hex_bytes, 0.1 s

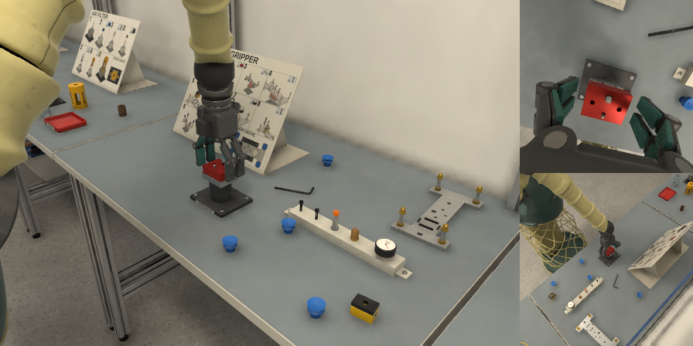R -96 484 903, 0 100 0, 70 0 -72, 94. Camera 576, 0 48 87, 100 1 0

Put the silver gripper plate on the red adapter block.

7FC7FD7DB80080080029A
